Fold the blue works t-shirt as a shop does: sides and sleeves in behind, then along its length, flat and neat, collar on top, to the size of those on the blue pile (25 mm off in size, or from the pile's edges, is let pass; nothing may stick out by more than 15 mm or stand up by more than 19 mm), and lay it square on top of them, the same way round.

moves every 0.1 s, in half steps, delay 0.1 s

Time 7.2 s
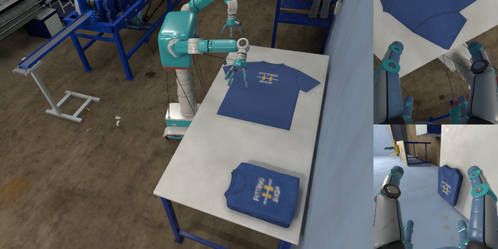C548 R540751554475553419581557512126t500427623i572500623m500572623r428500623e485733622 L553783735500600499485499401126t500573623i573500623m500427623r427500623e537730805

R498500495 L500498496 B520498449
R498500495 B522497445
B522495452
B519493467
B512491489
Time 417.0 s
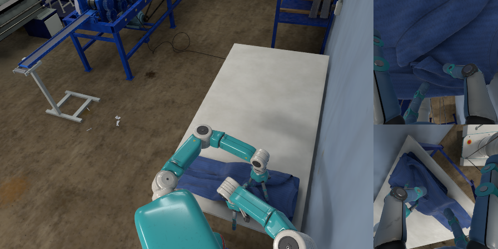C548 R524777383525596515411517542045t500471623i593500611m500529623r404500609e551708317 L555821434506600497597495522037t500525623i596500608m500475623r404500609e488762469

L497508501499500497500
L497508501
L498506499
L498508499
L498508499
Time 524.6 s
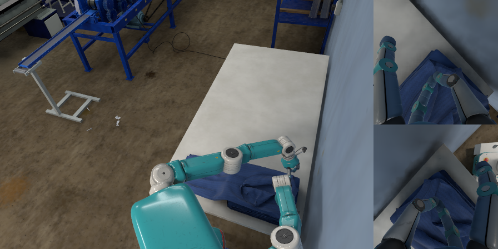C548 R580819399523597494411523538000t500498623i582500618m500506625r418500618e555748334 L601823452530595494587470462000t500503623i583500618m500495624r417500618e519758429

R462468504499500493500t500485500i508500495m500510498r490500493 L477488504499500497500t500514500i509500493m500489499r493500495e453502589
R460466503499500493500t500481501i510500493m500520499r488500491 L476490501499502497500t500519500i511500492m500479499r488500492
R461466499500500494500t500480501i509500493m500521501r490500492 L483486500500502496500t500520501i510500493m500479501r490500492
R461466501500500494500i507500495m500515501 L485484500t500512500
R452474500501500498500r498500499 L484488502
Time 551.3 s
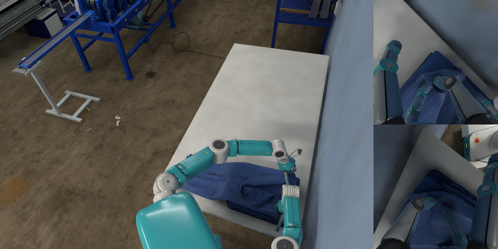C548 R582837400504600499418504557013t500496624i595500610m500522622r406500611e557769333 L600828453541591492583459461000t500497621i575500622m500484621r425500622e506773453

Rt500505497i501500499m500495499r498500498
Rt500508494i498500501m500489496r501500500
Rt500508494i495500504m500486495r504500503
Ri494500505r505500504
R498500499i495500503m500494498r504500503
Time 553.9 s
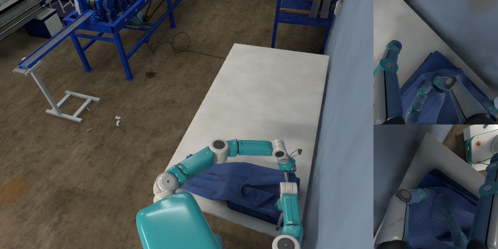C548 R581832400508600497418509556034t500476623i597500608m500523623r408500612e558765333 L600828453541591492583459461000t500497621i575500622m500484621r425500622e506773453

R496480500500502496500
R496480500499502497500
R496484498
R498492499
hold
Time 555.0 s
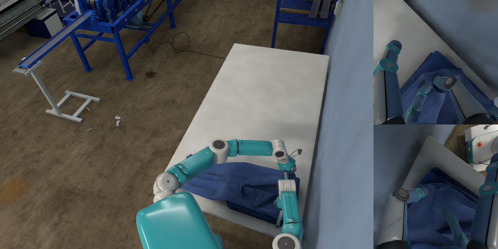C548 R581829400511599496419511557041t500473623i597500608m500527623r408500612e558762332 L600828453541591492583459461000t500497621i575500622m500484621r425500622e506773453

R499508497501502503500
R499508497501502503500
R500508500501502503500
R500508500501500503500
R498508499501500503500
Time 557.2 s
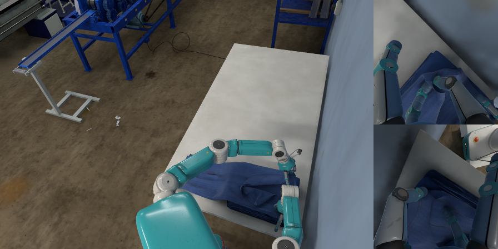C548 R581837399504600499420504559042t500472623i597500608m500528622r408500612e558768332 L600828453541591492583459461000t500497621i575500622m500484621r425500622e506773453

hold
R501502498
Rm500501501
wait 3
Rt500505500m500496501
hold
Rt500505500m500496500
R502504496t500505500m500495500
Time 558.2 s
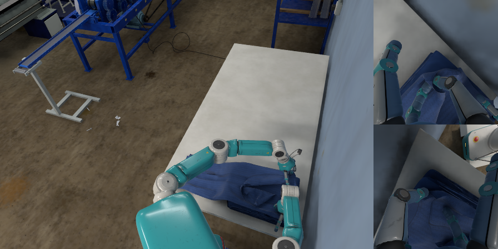C548 R581837399503600499419503559037t500476623i597500608m500526623r408500612e558768332 L600828453541591492583459461000t500497621i575500622m500484621r425500622e506773453

Rt500505500m500495500
Rt500505500m500499500
Rt500505500
R503506497t500505500
Rt500506500
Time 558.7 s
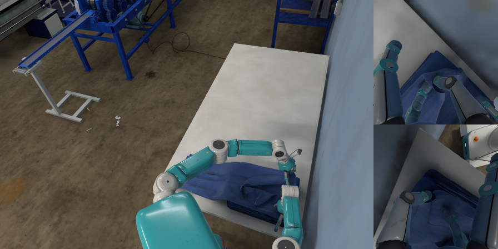C548 R580837399503600499419503559029t500483623i597500608m500525623r408500612e558768332 L600828453541591492583459461000t500497621i575500622m500484621r425500622e506773453

Rt500506500m500500501
R502506496t500506500
Rt500506500
Rt500506499
Rt500506499
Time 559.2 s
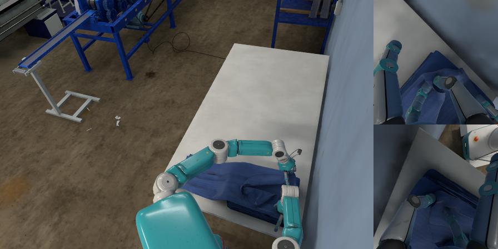C548 R580837399503600499419503559021t500491624i597500608m500525623r408500612e558769332 L600828453541591492583459461000t500497621i575500622m500484621r425500622e506773453

Rt500506499
Rt500506500
Rt500506500m500501501
Rt500504497m500495499
Rt500507495i497500502m500489497r498500499
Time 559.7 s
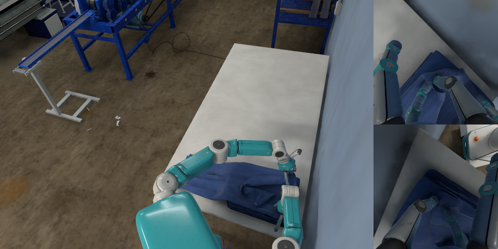C548 R581837399503600499419503559015t500498625i597500608m500526623r408500612e558769332 L600828453541591492583459461000t500497621i575500622m500484621r425500622e506773453

Rt500509493i494500505m500484495r502500501
R502506496m500486496r504500503
Ri495500504r505500504
Ri495500504r506500504
Ri495500504r506500504
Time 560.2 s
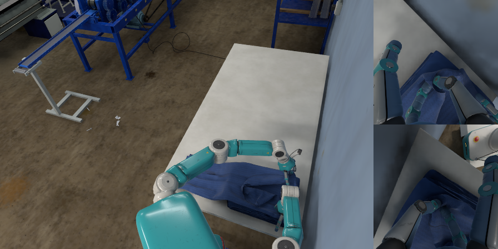C548 R581838399503600499419503559002t500503621i591500613m500519621r410500614e558769332 L600828453541591492583459461000t500497621i575500622m500484621r425500622e506773453

Ri494500504
Rr505500503
Rr505500503
Ri497500502
Ri496500502r503500501
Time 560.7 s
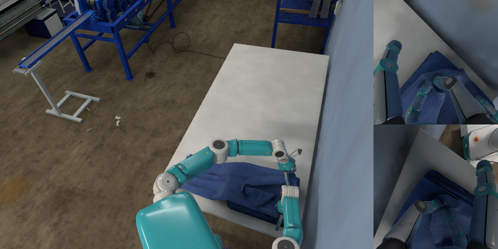C548 R581838399504600499419503559002t500503621i584500618m500518621r418500619e558769332 L600828453541591492583459461000t500497621i575500622m500484621r425500622e506773453

Rr502500501
Ri498500501r502500501
Ri498500501r503500501
Ri497500501r502500501
Ri498500501r502500501
Ri498500501
Ri498500501
Rr501500500
hold
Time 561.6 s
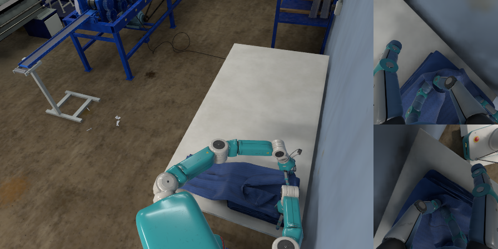C548 R581838399504600499419503559002t500503621i576500622m500518621r424500622e558769332 L600828453541591492583459461000t500497621i575500622m500484621r425500622e506773453

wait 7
R499498497
R499494497
R501492498
R498488499
R498486499
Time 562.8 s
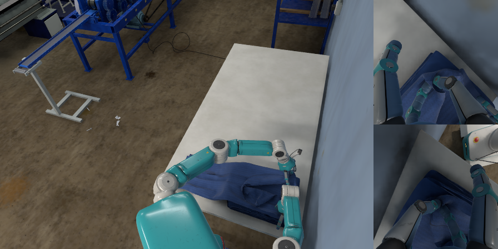C548 R581837399504600499419504559001t500503621i576500622m500517621r425500622e558768332 L600828453541591492583459461000t500497621i575500622m500484621r425500622e506773453

R498486499t500506497
R498486499
R498486499
R498486499499498497500m500492497
R498486499497498492500
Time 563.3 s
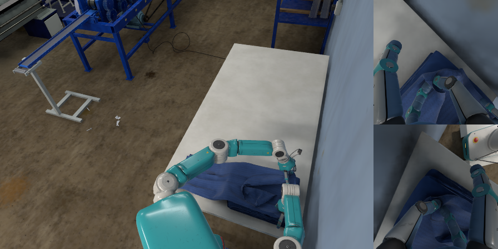C548 R581834399504600498419504559001t500503621i576500622m500517621r425500622e559766331 L600828453541591492583459461000t500497621i575500622m500484621r425500622e506772453

R498486499497498492500
R496486500497496492500
R496486498497496490500t500506496
R496486498497498490500
R497486501497498492500
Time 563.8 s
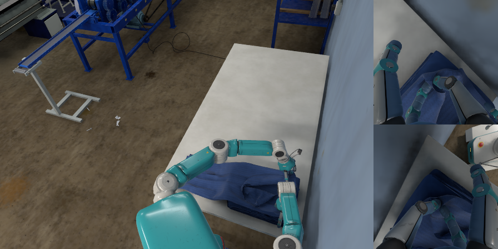C548 R581831399512599496418512556001t500503621i576500622m500517621r425500622e559763332 L600828453541591492583459461000t500497621i575500622m500484621r425500622e506773453

R497486501497496492500
R496486498497496492500
R496486498497498492500
R498490499498498495500
hold
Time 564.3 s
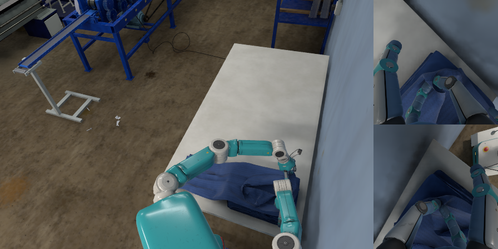C548 R581828399519598493418520554001t500503621i576500622m500517621r425500622e558760333 L600828453541591492583459461000t500497621i575500622m500484621r425500622e506773453

hold
hold
hold
R496486500501498498500 L498484499
R494476500502496496500 L496472498
R492470499502496496500 L496468498503500499500
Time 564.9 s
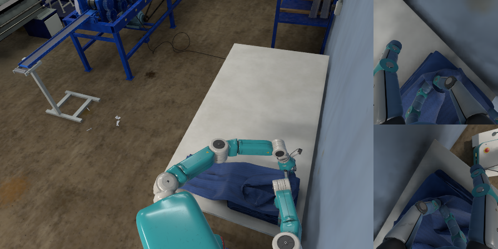C548 R580826399521598494417521552001t500503621i576500622m500517621r425500622e558760333 L600827453541591492583459461000t500497621i575500622m500484621r425500622e506772453

R492470499502496496500 L496470498
R494470500500496496500 L496470498
R494472500500496496500 L496468498
R494470500502496496500 L498466499503500499500
R494468500502496496500 L498468499
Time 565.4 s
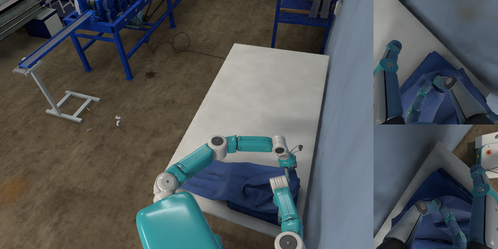C548 R579819399525597495416524549001t500503621i576500622m500517621r425500622e559754331 L599819453541591493583459461000t500497621i575500622m500484621r425500622e505768455

R496470500500498496500 L498470499503500499500
R496470500500498494500 L498468499502500496500
R494468500500496494500 L498468499
R494468500500496494500 L498468499501500498500
R496470500500498496500 L499468497503500499500
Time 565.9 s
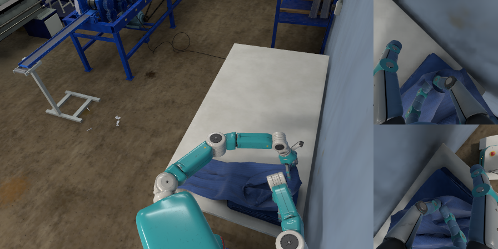C548 R578811400530595497416528547001t500503621i576500622m500517621r425500622e559748330 L599811453543590494582459460000t500497621i575500622m500484621r425500622e504764456

R496470500500498496500 L498468499503500497500
R496470500500498496500 L498470499502500496500
R498470499500498496500 L496470498500500496500
R498470499500498496500 L496470498498502495500
R498470499499496497500 L498470499499502493500
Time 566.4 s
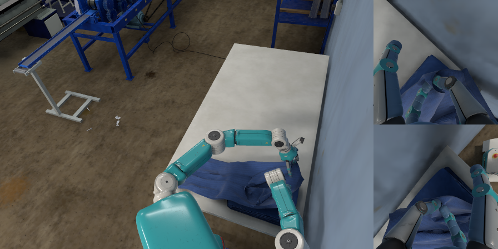C548 R578804400534594497417532545001t500503621i576500622m500517621r425500622e558743330 L599803453546589495580456460000t500497621i575500622m500484621r425500622e503760458

R498470499499496497500 L498470499
R498472499500498496500 L498470499500500496500
R498472499500498496500 L499470497500500494500
R498470499499498497500 L498470499500502494500
R496470498499498497500 L497470501499502493500
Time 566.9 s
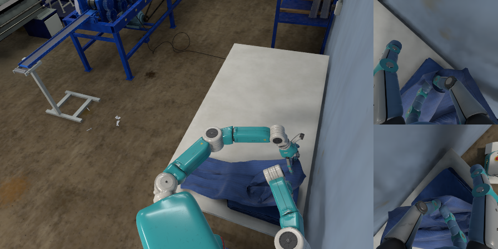C548 R578796400537593497416534543001t500503621i576500622m500517621r425500622e557739329 L600796452550586495578452459000t500497621i575500622m500484621r425500622e501758459

R498470499500498496500 L498472499
R498470499500498496500 L498472499500500496500
R499472497499498497500 L498472499500500494500
R499482497 L498480499
R498492499
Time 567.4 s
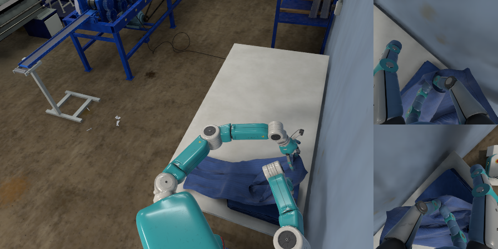C548 R577790400539592497417537541001t500503621i576500622m500517621r425500622e556735329 L599789453555584494575448459000t500497621i575500622m500484621r425500622e499755461

hold
hold
hold
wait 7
R503484497501500498500 L502484496499500497500
R508472497500500494500 L506472496500502496500
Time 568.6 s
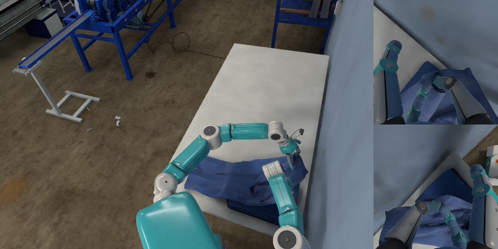C548 R578789400540592497417537541001t500503621i576500622m500517621r425500622e556735329 L600789453555583494575448459000t500497621i575500622m500484621r425500622e499755461

R509466495500500494500 L509468495500502496500
R507468494500500496500 L507470494498500495500
R509468495500500496500 L509468495498500495500
R509468495500500494500 L509468495500502496500
R509468493500500494500 L507468492500502496500
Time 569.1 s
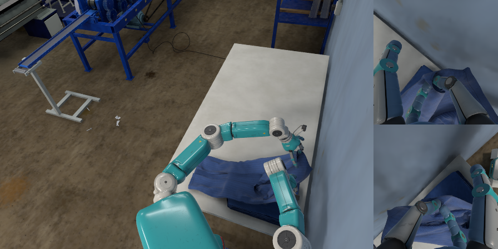C548 R580781399544590497419541541001t500503621i576500622m500517621r425500622e555731328 L603781451558581492572444459000t500498621i575500622m500484621r425500622e500752460

R509468493500500494500 L507470494500500496500
R509470495500502494500 L509472495498500495500
R510474496498502495500 L511472494498502495500
R511476494498500495500 L513474495499502493500
R511476494498500495500 L512474492499500493500
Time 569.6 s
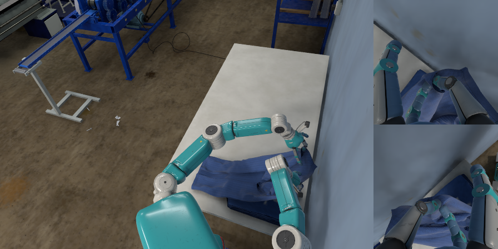C548 R584774398549587496421546541001t500503621i576500622m500517621r425500622e554728327 L606774450562578490569440459000t500498621i575500622m500484621r425500622e502750457

R512474492498502495500 L512474492498500495500
R509474493498502495500 L511474494498502495500t500490493
R506484496 L506484496
hold
hold
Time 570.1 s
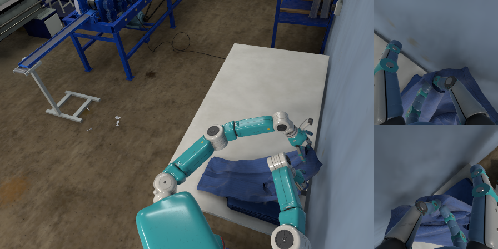C548 R587769396552585495423549541001t500503621i576500622m500517621r425500622e553726326 L609769449565575488566437459000t500498621i575500622m500484621r425500622e504748455

hold
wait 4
R499496497
hold
hold
hold
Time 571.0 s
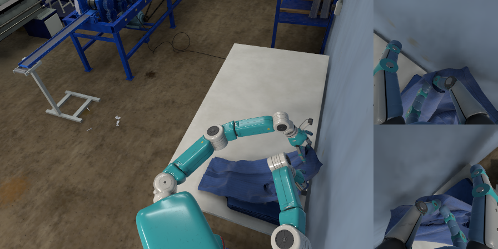C548 R587769396552585495423549541001t500503621i576500622m500517621r425500622e553726326 L609769449565575488566437459000t500498621i575500622m500484621r425500622e504748455

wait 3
R498490499e500494500 L498488499e500492500
R498476499501500498500e498480499 L498474499e498480499
R496462498e498468499 L497460497e499466497
R496450498e497462501 L497450497e500458496
R498444499e495458502 L499444497e500452494
R498450499e496458500 L498448499e500454496
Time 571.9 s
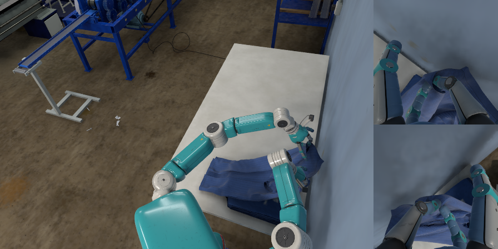C548 R587762396553585495424550541001t500503621i576500622m500517621r425500622e553719326 L608762449565575488566437459000t500498621i575500622m500484621r425500622e504741454

R496456498e497462501 L498456499e499458497
R496462498e500466500 L498462499e498464499
R498462499e500466500 L499462497e500464500
R498458499e499462502 L498458499e500462500
R498454499e499458502 L498454499m500515493e501458498
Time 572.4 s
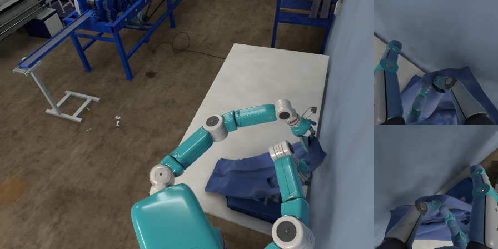C548 R587750396552585495424550541001t500503621i576500622m500517621r425500622e552709327 L609750449565575488566437459000t500498621i575500622m500484621r425500622e504730453

R499456497e500458500 L498454499e500456500
R499458497e500460500 L498458499e498458499
R498466499e503466499 L498466499e497466501
R498480499e504480502 L498482499e498480504
hold
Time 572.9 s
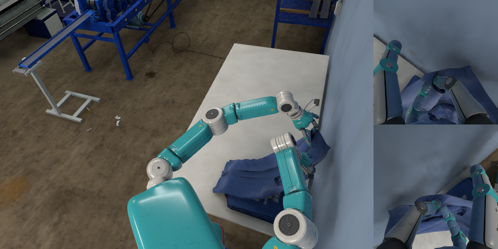C548 R587740396552585495424550541001t500503621i576500622m500517621r425500622e552698326 L609740449565575488566437459000t500498621i575500622m500484621r425500622e504718453

hold
hold
hold
R496496498
hold
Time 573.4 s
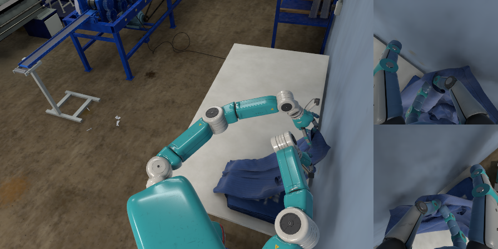C548 R587739396552585495424550541001t500503621i576500622m500517621r425500622e552697327 L609740449565575488566437459000t500498621i575500622m500484621r425500622e504717453

hold
hold
hold
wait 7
R496490494 L495496496
R495486491498500499500 L493494491
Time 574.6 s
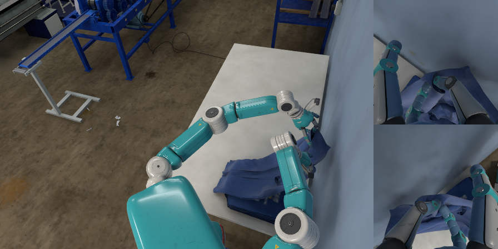C548 R587739396552585495424550541001t500503621i576500622m500517621r425500622e552697326 L609739449565575488566437459000t500498621i575500622m500484621r425500622e504717453

R494484489 L493494491
R491486490 L493496491
R493484491501500498500 L493496491
R494484489 L495496491
R494484489498500499500 L496496490
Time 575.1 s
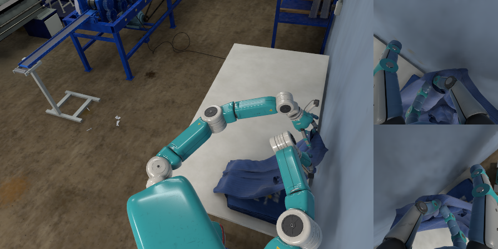C548 R586736394553584495424551541001t500503621i576500622m500517621r425500622e553694324 L608739446565575488566437459000t500498621i575500622m500484621r425500622e503717454

R494486489498502499500 L494496489
R493486491 L493494491
R493486491 L493494491
R494484489499500497500 L493496491
R496486490 L493496491
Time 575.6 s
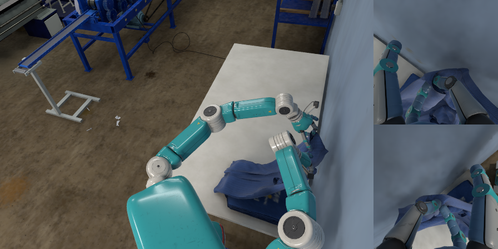C548 R585733391554584493425551541001t500503621i576500622m500518621r425500622e553692322 L607739444565575488566437459000t500498621i575500622m500484621r425500622e502717455

R496490494 L496496494
hold
hold
hold
hold
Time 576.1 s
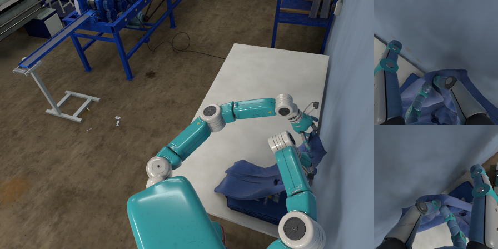C548 R584732390555583493425552541001t500503621i576500622m500518621r425500622e553691321 L606739443565575488566437459000t500498621i575500622m500484621r425500622e502717455

hold
R496496498
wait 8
R496492498 L496492498
R496486498 L496490498
R498484499 L498488499501498498500
R498486499501500498500 L499488497
